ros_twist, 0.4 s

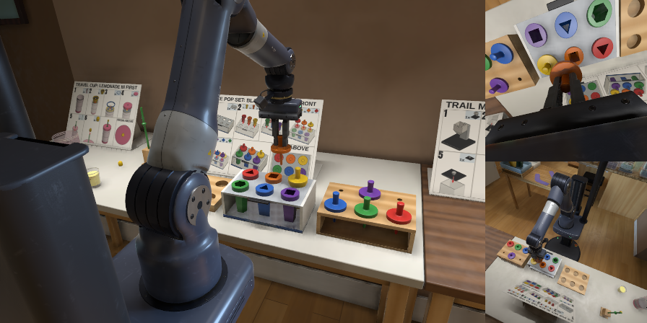R 539 -30 215, 0 -1 -100, 0 100 -1, 15. Base. Camera -326 -326 596, 81 39 -43, 41 -91 -6

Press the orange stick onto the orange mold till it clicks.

twist: {linear: {x: -0.004, y: 0.044, z: -0.064}, angular: {x: 0.00, y: 0.00, z: 0.00}}
gripper: {position: 0.007}
cmd_vel: {linear: {x: 0.000, y: 0.000}, angular: {z: 0.000}}
